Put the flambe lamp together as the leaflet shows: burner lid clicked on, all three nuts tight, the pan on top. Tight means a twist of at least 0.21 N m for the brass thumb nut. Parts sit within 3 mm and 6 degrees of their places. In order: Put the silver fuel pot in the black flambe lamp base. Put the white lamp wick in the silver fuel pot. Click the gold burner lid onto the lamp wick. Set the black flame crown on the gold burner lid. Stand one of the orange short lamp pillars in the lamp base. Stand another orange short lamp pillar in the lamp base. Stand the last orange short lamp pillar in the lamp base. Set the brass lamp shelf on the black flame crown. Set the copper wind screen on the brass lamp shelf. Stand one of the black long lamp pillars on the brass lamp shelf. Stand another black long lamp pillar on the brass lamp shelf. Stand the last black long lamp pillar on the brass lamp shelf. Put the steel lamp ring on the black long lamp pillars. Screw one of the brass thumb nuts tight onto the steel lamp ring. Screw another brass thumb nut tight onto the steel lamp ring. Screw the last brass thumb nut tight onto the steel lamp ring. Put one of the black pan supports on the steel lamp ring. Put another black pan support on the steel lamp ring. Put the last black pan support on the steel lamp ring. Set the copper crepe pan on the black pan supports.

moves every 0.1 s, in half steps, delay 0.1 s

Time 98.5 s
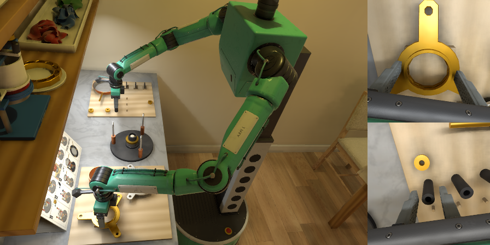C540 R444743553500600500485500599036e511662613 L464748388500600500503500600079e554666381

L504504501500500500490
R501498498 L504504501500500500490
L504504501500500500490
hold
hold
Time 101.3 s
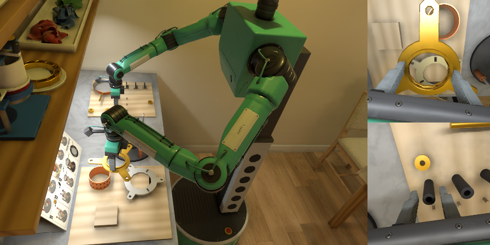C540 R444743552500600500485500599036e510662613 L468708427499600499507501600079e549661379

L509496582
L509496579500504500500
L512496578
L512496578503504500500
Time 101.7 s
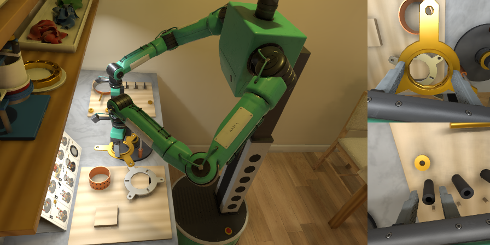C540 R443743552500600500485500599036e510662613 L470708445500600499509501600079e543665388

L511496580
L512496581500502500500
L511496583
L511496580500502500500
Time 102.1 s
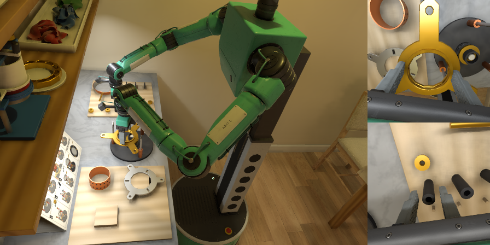C540 R443743553500600500485500599036e511662613 L472708465500600500511500599079e538668398

L510496577e472506549
L510496574
L510496570
L511496563
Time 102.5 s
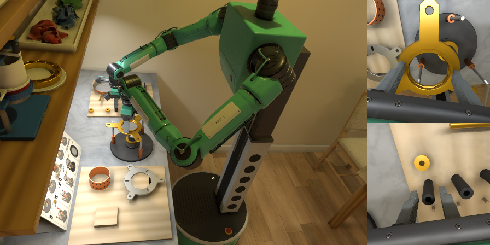C540 R443743553500600500485500599036e511662613 L474708479500600500512500599079e533670409

L508498556
L506504542
L504508528
L505512516
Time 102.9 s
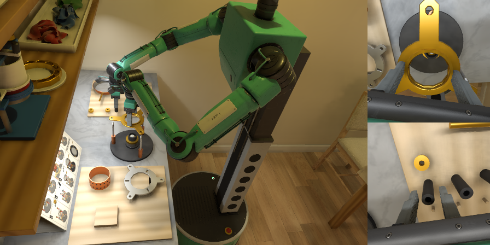C540 R443743553500600500485500599036e511662613 L475710490500600500512500599079e530672416

L505514506
L504512501
L503508500
L503504500
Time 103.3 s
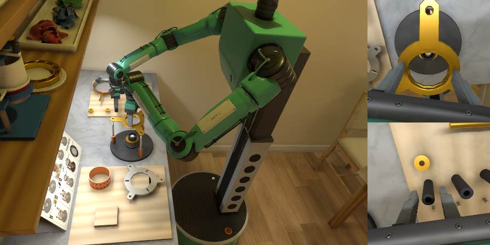C540 R443743553500600500485500599036e511662613 L475713490500600500512500599079e531673417

hold
L504496498
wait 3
L502496497
L504498495
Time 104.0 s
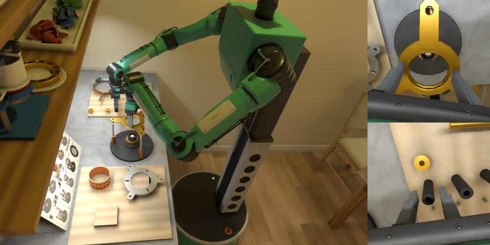C540 R443743553500600500485500599036e511662613 L475713490500600500512500599079e531673417

hold
hold
hold
L500496497
L499498494
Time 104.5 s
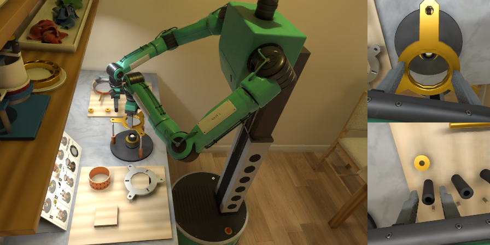C540 R443743553500600500485500599036e511662613 L475713490500600500512500599079e531673417

L501500496
L501502498
L503504500
L503504500
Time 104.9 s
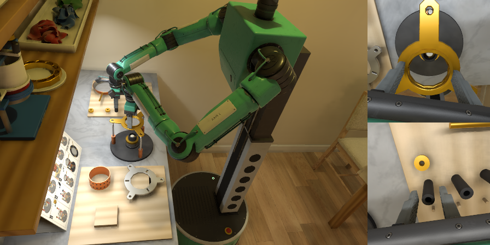C540 R443743553500600500485500599036e511662613 L475714489500600500512500599079e532673417

L502504497
L502504497
L503504500
L501504498
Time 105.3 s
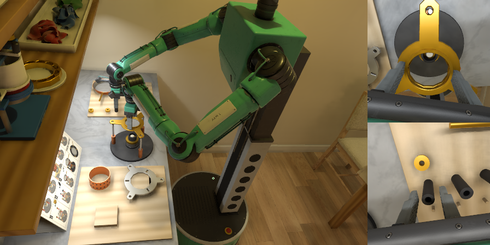C540 R443743553500600500485500599036e511662613 L475716489500600500512500599079e532674417

L502502497499500502500
L502502497
hold
L501500498
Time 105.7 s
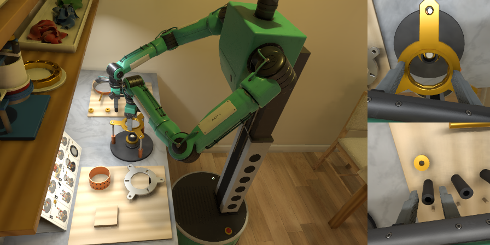C540 R443743553500600500485500599036e511662613 L475717489500600500512500599079e532674417

hold
hold
hold
hold
L501500498
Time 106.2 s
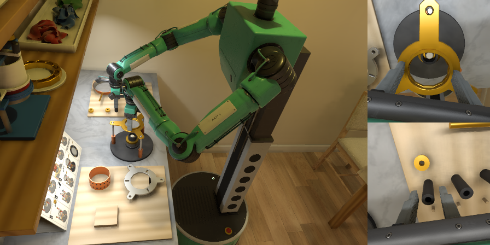C540 R443743553500600500485500599036e510662613 L475718489500600500512500599079e532674417

L501504498
L501506498
L503510500
L503514500
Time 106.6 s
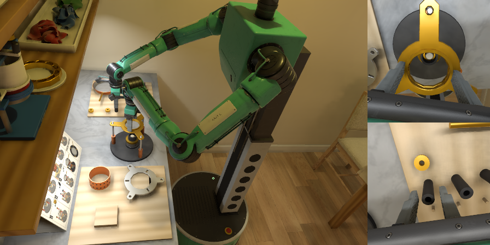C540 R444743553500600500485500599036e511662613 L475719489500600500512500599079e533675417

L504518498
L504520498
L504522498
L503520500
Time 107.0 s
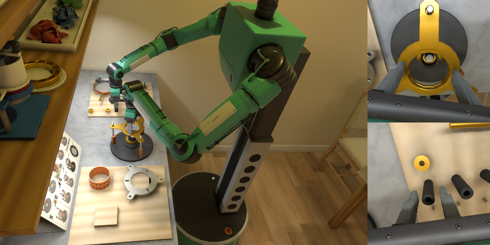C540 R443743553500600500485500599036e510662613 L475725489500600500512500599079e534676418

L503518500
L503520500
L503520500
L501520498e499500502
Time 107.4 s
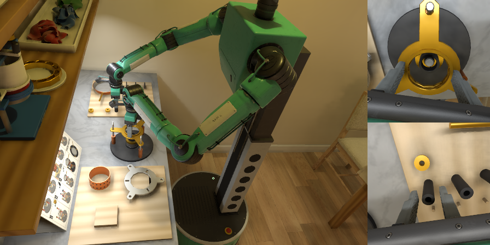C540 R443743553500600500485500599036e510662613 L475730489500600500512501599079e535678418

L502520497
L502520497
L502518497
L502514497
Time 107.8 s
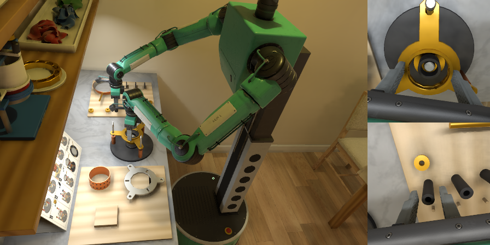C540 R444743553500600500485500599036e511662613 L475735489500600500512500599079e536678419

L503510500
L503508500
L501504498
L501502498
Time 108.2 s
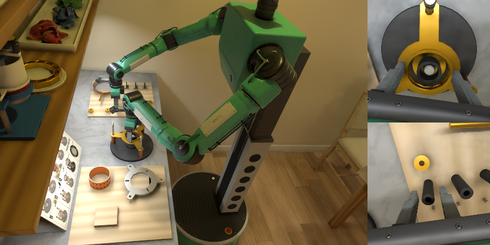C540 R443743553500600500485500599036e510662613 L475738489500600500512500599079e537679419

hold
hold
hold
L502498497500500500515
hold
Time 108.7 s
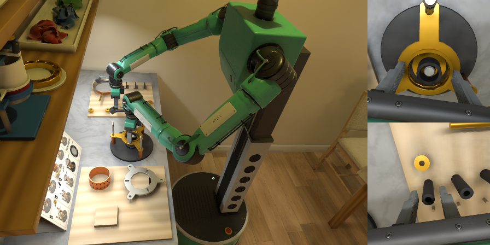C540 R443743553500600500485500599036e510662613 L475738489500600500512501599094e537679419

hold
L503498500
L503494500
L503488500
L502478497
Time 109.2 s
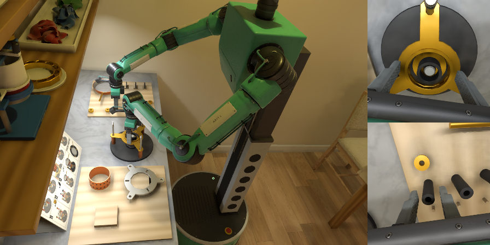C540 R443743553500600500485500599036e510662613 L475737489500600500512501599094e536679419

L501466496
L496458485
L489458467
L480468446
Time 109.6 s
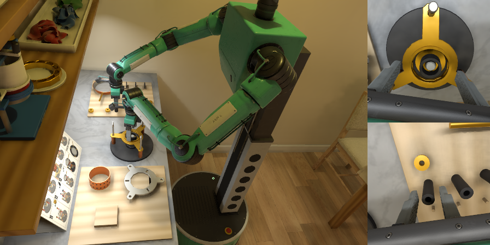C540 R444743553500600500485500599036e510662613 L473729486499600500512501599094e535676416

L471486429
L467496421
L466500418e499476462
L468502419
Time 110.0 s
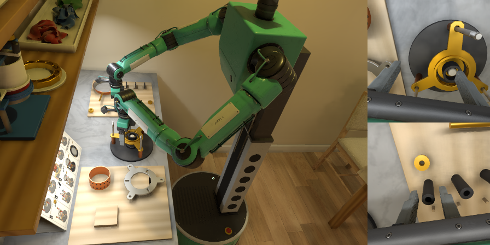C540 R443743553500600500485500599036e510662613 L467727472500600500512500599094e536672407

L466502418
L468502419500500500514
L469502417
L469500417
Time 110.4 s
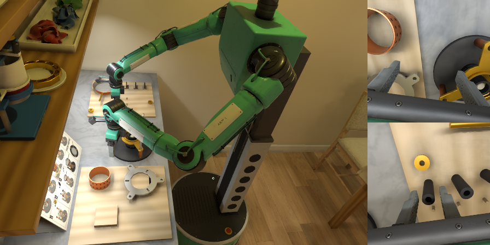C540 R444743553500600500485500599036e511662613 L459728454500600500512500599108e536668400

L467498416
L469504420
L473518425
L482534444
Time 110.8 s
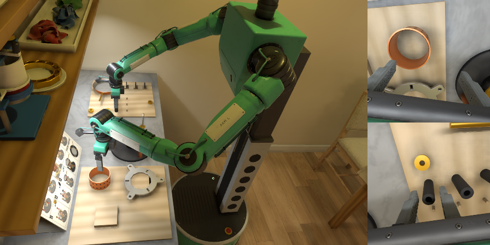C540 R444743553500600500485500599036e511662613 L452729436500600500512500599108e536665396

L490550470
L498554489
L500544497
L501534498
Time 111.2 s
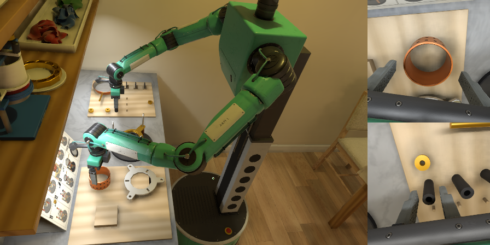C540 R443743553500600500485500599036e511662613 L449740430500600500512500599108e536667399

L500526500
L500520500
L501516498
L501510498
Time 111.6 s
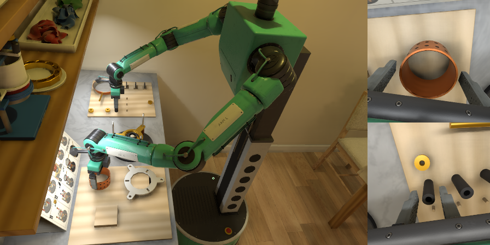C540 R444743553500600500485500599036e511662613 L449746430500600500512500599108e535669402

hold
L502498501
hold
hold
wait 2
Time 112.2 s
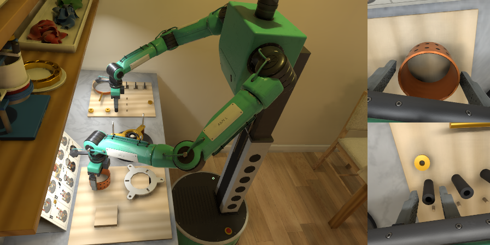C540 R444743553500600500485500599036e511662613 L449747430500600500512500599108e535669402

L502498501
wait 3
L503498500500500500495
hold
L502498501500500500495
Le493494500
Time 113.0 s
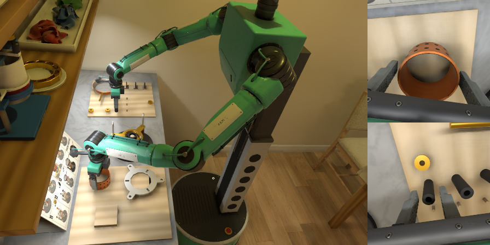C540 R444743553500600500485500599036e511662613 L449747430500600499512500599098e535669403

L503496500502500501495
hold
L503498500500500500495
hold
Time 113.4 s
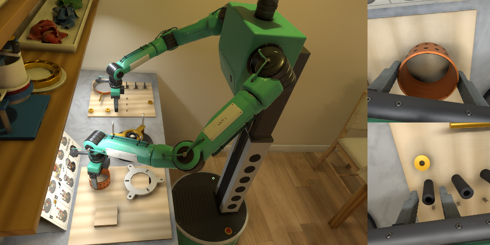C540 R444743553500600500485500599036e510662613 L449747430500600500512500599088e535668401

L503498500500500500495
hold
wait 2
L503494500
L503486500
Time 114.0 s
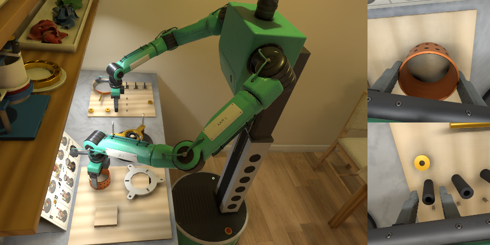C540 R443743553500600500485500599036e510662613 L449747430500600500512500599088e535668401

L503472500
L500462500
L502448501500500500504
L503438502
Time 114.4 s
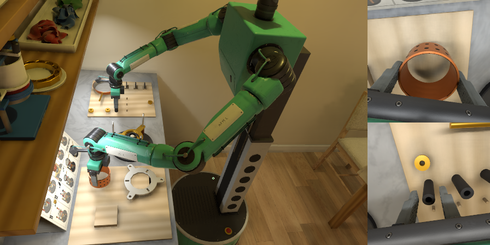C540 R444743552500600500485500599036e511662613 L449741430500600500512500599088e535666398

L508432509
L515430524
L521442543
L526458559
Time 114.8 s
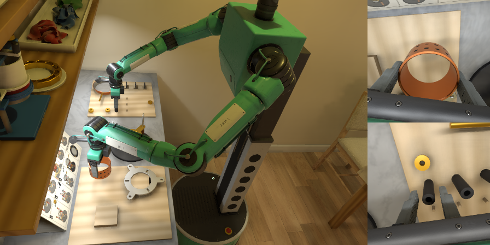C540 R444743552500600500485500599036e511662613 L451726435499600500512500599088e536664395

L530476570
L534488572
L537494575e494510525
L536496576
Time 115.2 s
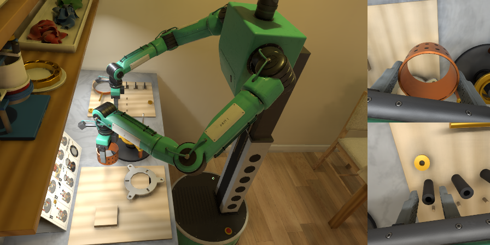C540 R443743553500600500485500599036e511662613 L457723449500600500512500599088e536667398

L536498576
L534498575
L534496575
L534498575
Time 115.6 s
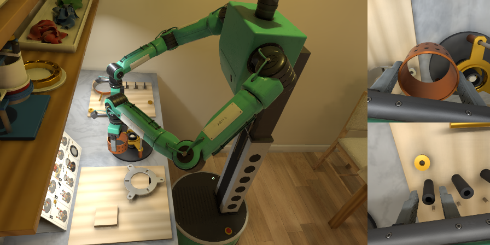C540 R444743553500600500485500599036e511662613 L465722467500600500512500599088e535670405

L536498572
L534496568
L529496561
L524500552
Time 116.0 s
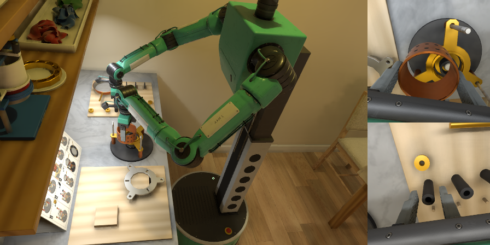C540 R444743553500600500485500599036e511662613 L471722481500600500512500599088e534674413

L520510540
L515516526
L509518512e497502510
L505518504
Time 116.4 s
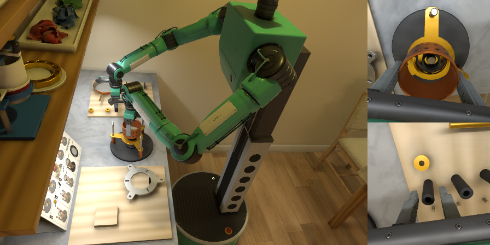C540 R443743553500600500485500599036e511662613 L475725489500600500512500599088e534676417

L503514500
L503510500
L503504500
hold
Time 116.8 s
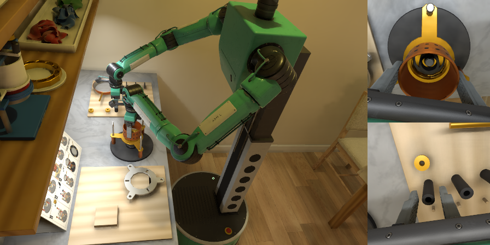C540 R443743553500600500485500599036e511662613 L475729489500600500512500599088e535676418

hold
L501498498
L501500498
L501502498
L503504500
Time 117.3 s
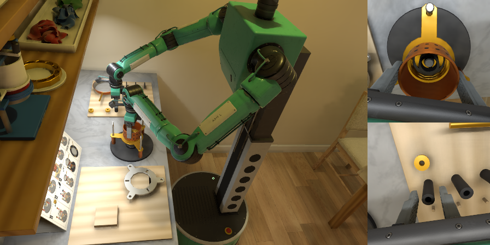C540 R443743553500600500485500599036e511662613 L475729489500600500512500599088e535677418

L503504500
L501504498
L501504498
L504504498
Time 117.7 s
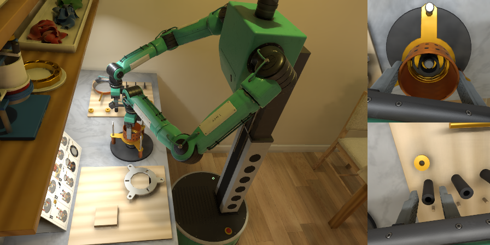C540 R444743553500600500485500599036e511662613 L474731489500600500512500599088e535677418

L503506500
L501504498
hold
L502500497
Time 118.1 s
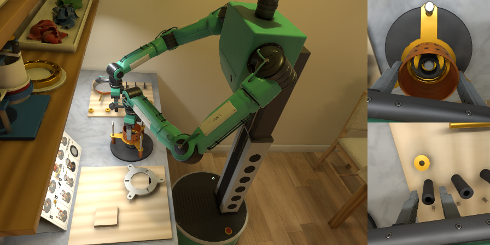C540 R444743553500600500485500599036e511662613 L474732489500600500512500599088e535677419

hold
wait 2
L504502498500500500516
hold
L501498498
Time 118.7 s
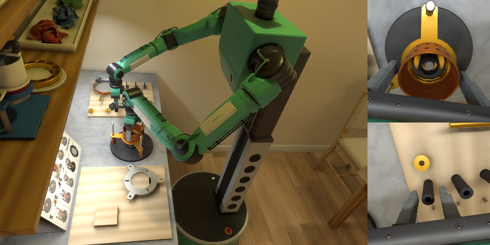C540 R443743553500600500485500599036e510662613 L475732489500600500512500599104e535677418

hold
hold
L503492500
L503484500
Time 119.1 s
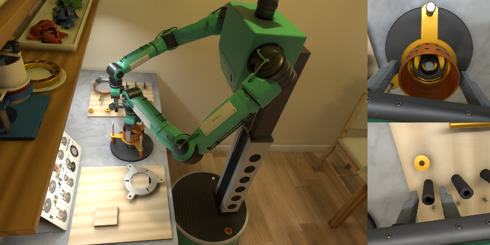C540 R443743553500600500485500599036e511662613 L474732489500600500512500599104e535677418

L503468500
L503454500
L502440497
L502430494
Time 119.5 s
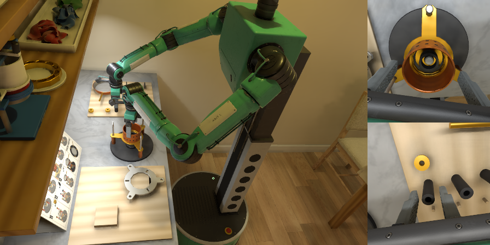C540 R443743553500600500485500599036e511662613 L474722489500600500512500599104e534675417

L506428482
L512434467
L518456441e508482449
L524482421
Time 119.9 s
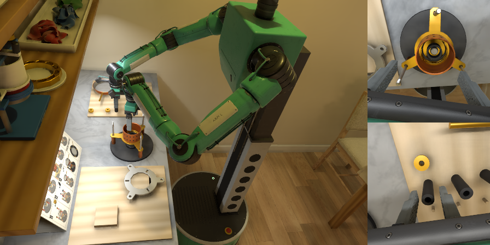C540 R443743553500600500485500599036e511662613 L476709482499600500512500599104e533671410

L527496410500506500500
L529498410500514500495
L528498411500520500500
L530500413498522499495
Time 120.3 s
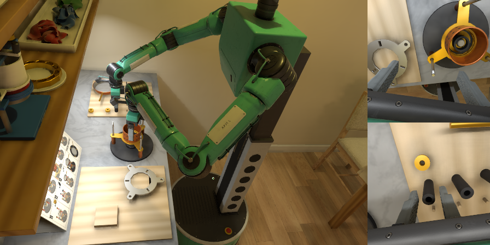C540 R444743553500600500485500599036e511662613 L483709460499600500523500597095e543669393

L529502414498524499500
L527504413500526500495
L527508413500526500500
R503498500500500500495 L530512413500528500495
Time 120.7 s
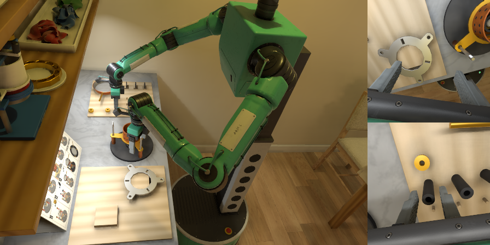C540 R444743553500600500485500599036e511662613 L488710444499600500539500592090e554663378

L532516417500530500500
R502498501500500500495 L533520418500528500495
R502498501 L535522419500528500500
R502498501500500500495 L534524421500528500495
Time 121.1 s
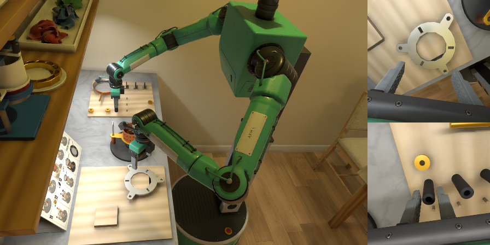C540 R444743553500600500485500599027e510662613 L495715425499600500559500581080e567656366

L533528422498526499500e547462460
R502498501500500500495 L533532422498524499495
L531528428500522500500
R502498501500500500495 L531524438500518500495
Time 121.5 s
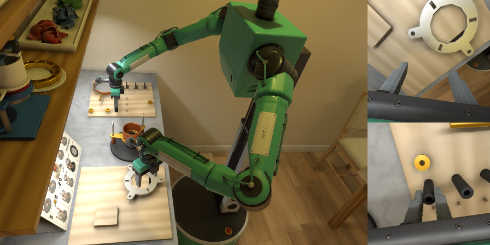C540 R444743553500600500485500599020e510662613 L501721408500600500573500568070e578648358

L525518449500514500500
R503498500500500500495 L520514460499510502495
L515510474
R502498501 L509506484500502500495
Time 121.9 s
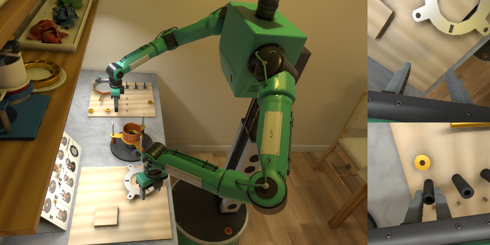C540 R444743552500600500485500599019e510662613 L506725399499600500578501562060e584644355

hold
L501500498500500500495
hold
L503498502500500500495
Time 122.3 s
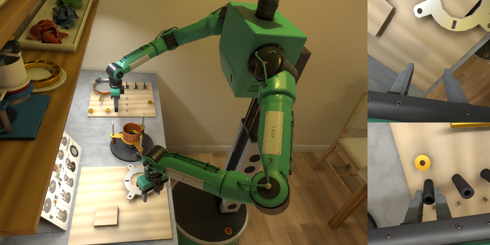C540 R444743552500600500485500599019e510662613 L506726398499600500578500562050e584644355

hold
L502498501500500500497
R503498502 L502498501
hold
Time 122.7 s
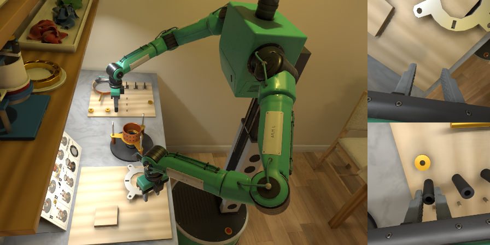C540 R444743552500600500485500599019e510662613 L506726398500600501578500562042e584644355

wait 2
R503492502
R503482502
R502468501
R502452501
